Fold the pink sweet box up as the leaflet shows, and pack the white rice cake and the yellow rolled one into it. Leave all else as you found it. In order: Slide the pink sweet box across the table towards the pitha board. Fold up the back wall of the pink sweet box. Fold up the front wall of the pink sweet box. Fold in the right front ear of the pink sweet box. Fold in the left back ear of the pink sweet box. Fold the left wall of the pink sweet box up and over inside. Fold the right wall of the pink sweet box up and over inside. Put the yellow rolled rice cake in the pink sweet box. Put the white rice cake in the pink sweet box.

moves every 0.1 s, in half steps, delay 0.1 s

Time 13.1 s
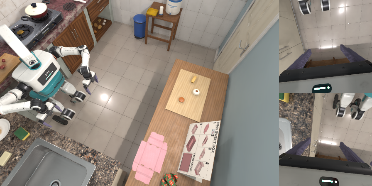C561 R336796356500600500536500593128e262727344 L398808435500600500536500593128e378760505

hold
R500496500 L500496500
R500484500e500484500 L500484500e500484500
R500468500e500468500 L500468500e500468500
R500456500e500458500 L500456500e500458500
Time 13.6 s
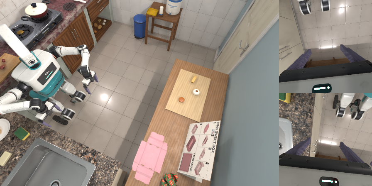C561 R336792356500600500536500593128e262723344 L398804435500600500536500593128e378756505

R500450500e501456502 L500450500e499454498
R500450500e501456502 L500450500e499454498
R500458500e500458500 L500458500e500458500
R500460500e500458500 L500460500e500458500
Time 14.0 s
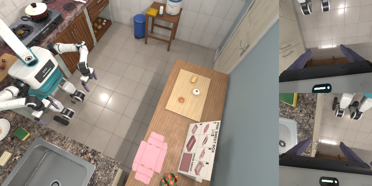C561 R336781356500600500536500593128e262714344 L398793435500600500536500593128e377746505

R500460500e500458500 L500460500e500458500
R500460500e500458500 L500460500e500458500
R500460500e500458500 L500458500e500460500
R500462500e500460500 L500460500e500460500
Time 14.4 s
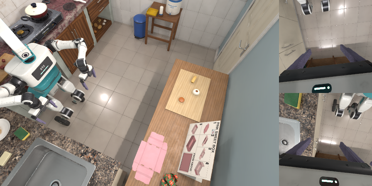C561 R336772356500600500536500593128e262704344 L398784435500600500536500593128e377737505

R500468500e499464498 L500470500e501464502
R500484500e501476498 L500484500e503478503
R500496500
hold
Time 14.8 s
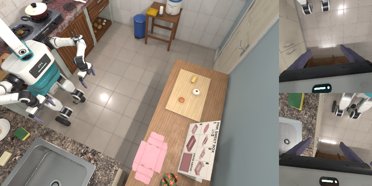C561 R336768356500600500536500593128e262699344 L397780435500600500536500593128e378732505

hold
hold
hold
hold
R498498494500504500500
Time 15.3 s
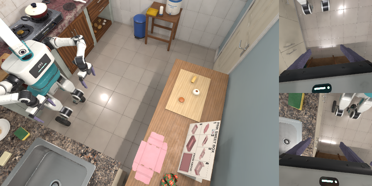C561 R336768356500600500536500593128e262699344 L398780435500600500536500593128e378732505

R494494485501510498500
R490492476503516495500
R488490468503522495500e470504497
R484488461505526495500e465504499
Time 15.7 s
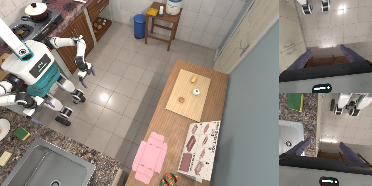C561 R334767351503600502547497588128e257700343 L397780435500600500536500593128e378732505

R478486456506532492500e457510495
R472488449508536492500e450518492
R469492446512540491500e448524491
R467496446514544492500e448530489
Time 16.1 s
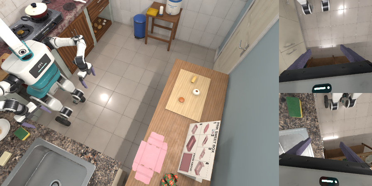C561 R328764340511599507568487572128e246705341 L397780435500600500536500593128e378732505

R466500449518544491500e448536489
R465508451521546493500e448544489
R466516455525546493500e453550487
R470522462527544493500e458554488
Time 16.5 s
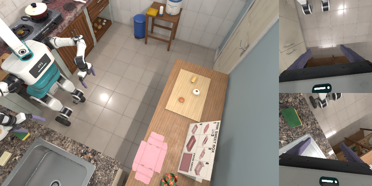C561 R321766330522596518587472541128e235715338 L397780435500600500536500593128e378732505

R476528471530542494500e467562486
R487534481532538498500e478564485
R495540489535536499500e488564485
R504544499535532501500e497568482
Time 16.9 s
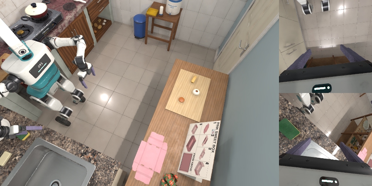C561 R317773325533588533593463505128e229729335 L398780435500600500536500593128e378732505

R515544509534526504500e508570481
R525542516533522506500e516562483
R531538523531518506500e526556481
R536532528529514509500
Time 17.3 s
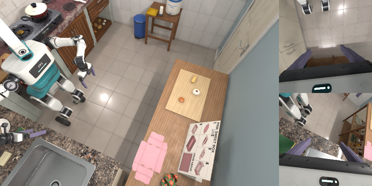C561 R322782328538579549593469479128e232743331 L398780435500600500536500593128e378732505

R542528533527510509500
R544524536523506510500e546536486 Le498500501
R544518536520504511500e546526488
R547510537516504512500e549520489
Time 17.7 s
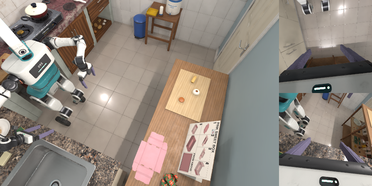C561 R332787335535572560593481469128e242751328 L397780435500600500536500593128e378732505

R541510537512502513500e549510489
R535506530509502512500e544504493
R532502527507500511500e540498494
R527500524505500511500
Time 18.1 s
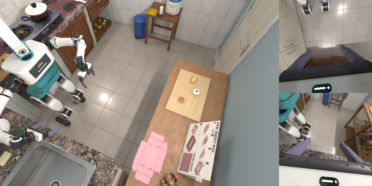C561 R340789343528570566594493467128e252753326 L397780435500600500536500593128e378732505

R522498519503500510500
R516500514502500508500e520494499
R513498511501502504500
R508498508499500502500
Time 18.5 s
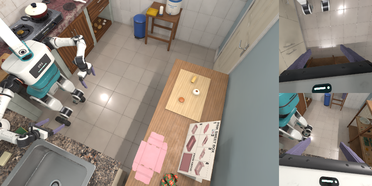C561 R344788346524570567594499467128e258752326 L398780435500600500536500593128e378732505

hold
R502500499500500500500
hold
R500500500
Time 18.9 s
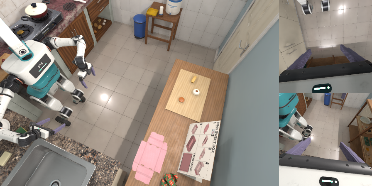C561 R344788347523571567594500467128e258752326 L397780435500600500536500593128e378732505

hold
B502500500
B508500501
B518500502
B528500503
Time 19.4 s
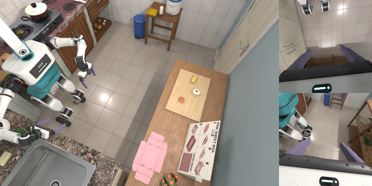C561 R348788346523571567594500467128e262752325 L401779434500600500536500593128e381732504

B538500504
B546500506
B553500507
B558501507
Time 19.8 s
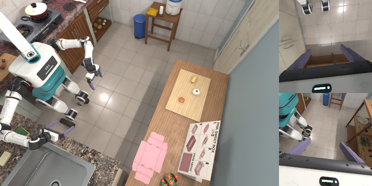C561 R368788340522571567595500469128e283752318 L420780429500600500534500594128e398732499

B562501507
B565500507
B567500508
B567501508
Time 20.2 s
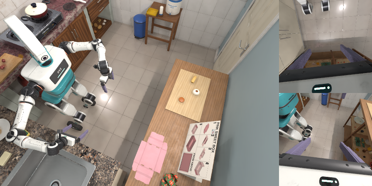C561 R398788332521571568596500471128e313752308 L447780423500600500532500595128e424732492

B565501508
B562500507
B558500507
B552500506
